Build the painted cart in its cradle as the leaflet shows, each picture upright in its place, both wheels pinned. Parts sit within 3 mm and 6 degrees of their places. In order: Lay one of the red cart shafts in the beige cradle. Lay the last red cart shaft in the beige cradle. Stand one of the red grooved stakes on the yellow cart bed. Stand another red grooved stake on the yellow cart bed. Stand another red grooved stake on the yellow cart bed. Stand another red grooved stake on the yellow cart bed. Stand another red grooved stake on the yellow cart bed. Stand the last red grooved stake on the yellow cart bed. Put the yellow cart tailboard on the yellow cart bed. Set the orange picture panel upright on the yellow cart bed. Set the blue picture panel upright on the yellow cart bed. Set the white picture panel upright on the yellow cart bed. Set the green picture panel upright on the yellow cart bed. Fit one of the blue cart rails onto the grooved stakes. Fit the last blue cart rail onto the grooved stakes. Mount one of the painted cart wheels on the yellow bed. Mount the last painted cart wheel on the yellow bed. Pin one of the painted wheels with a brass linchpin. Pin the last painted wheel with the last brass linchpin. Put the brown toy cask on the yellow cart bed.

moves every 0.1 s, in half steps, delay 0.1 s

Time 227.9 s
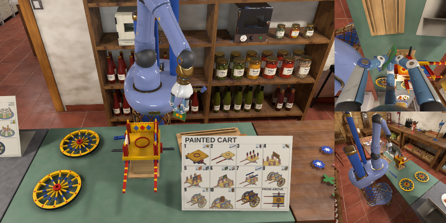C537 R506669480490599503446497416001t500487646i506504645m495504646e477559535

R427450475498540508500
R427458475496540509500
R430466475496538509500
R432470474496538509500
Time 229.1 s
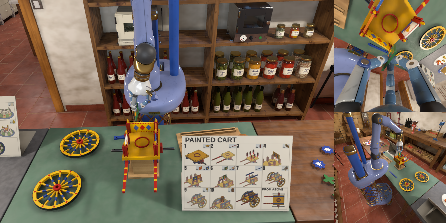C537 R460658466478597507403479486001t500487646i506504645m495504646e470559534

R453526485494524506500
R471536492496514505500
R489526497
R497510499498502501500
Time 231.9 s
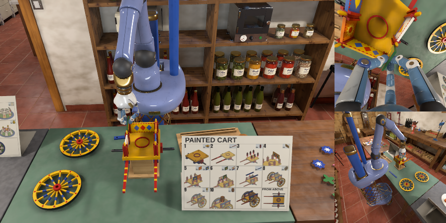C537 R451674465503600499400503497001t500487647i506504645m495504646e464561528

R493506500500500486500
hold
hold
hold
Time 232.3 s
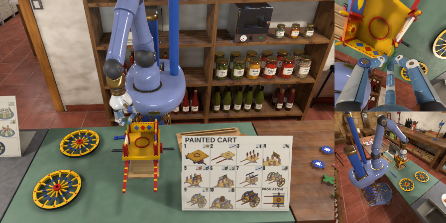C537 R451674465507600499400507497001t500487647i506504645m495504646e463561527

hold
hold
R499500503
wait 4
R500522500
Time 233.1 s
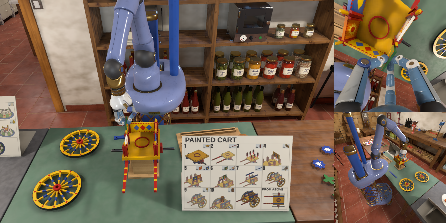C537 R451675465507600499400507497001t500487647i506504645m495504646e463561527

R500544500
R499552498499500498500
R497542499
R497524499
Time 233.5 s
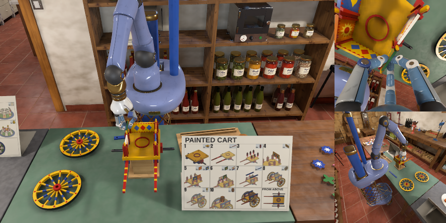C537 R450683465508600499400508497001t500487647i506504645m495504646e461564521

hold
R500502500
R500502500500502500500
hold
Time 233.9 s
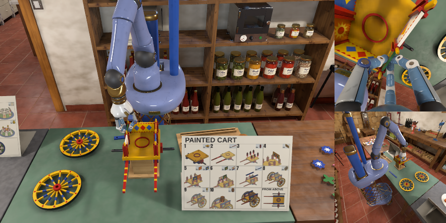C537 R450685465508600499400508498001t500487647i506504645m495504645e461564521

hold
Rm516490488
Rt500508495i492495493m508495493
Rt500495498i507504499m493504499
Rt500486500i518510501m482510501
Rt500484501i518510502m481510502
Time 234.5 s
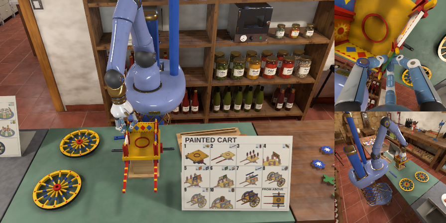C537 R450685465508600499400508498012t500482645i511507644m490506644e461564520

hold
Rt500495500
Rt500499500
R500496500t500501500
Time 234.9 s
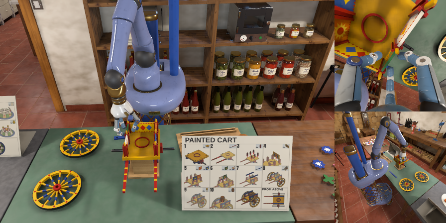C537 R450685465508600499400508498041t500471646i524514646m476514647e461564520

R500472500
R503444501
R523426500
R547424499
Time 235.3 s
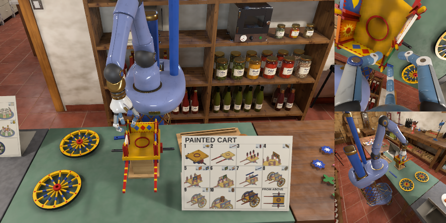C537 R453673465508600498400508498041t500472647i524514646m475514647e463561527

R575450500
R597482500
R609504500501502502500
R610512499
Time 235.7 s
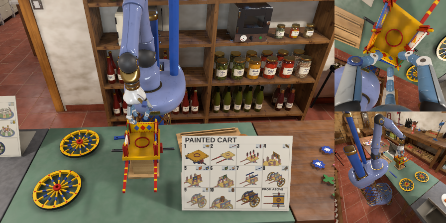C537 R471669465507600499400507499041t500472647i524514646m475514647e468559532

R612514498
R609514497
R607514497500502500500
R606516500
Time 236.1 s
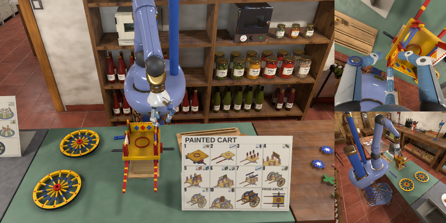C537 R494672463506600499400506500041t500472647i524514646m475514647e474561527

R608518503
R610522506500500500500
R607524506500502500500
R603524506500502500500
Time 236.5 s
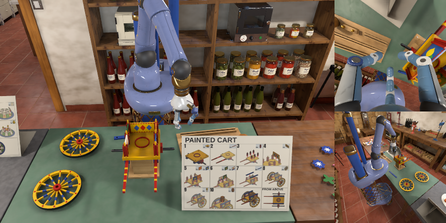C537 R517677464505600499400505501041t500472647i524514646m475514647e483565520

R601522507e544526468
R601522510
R598526514500502500500
R598532517
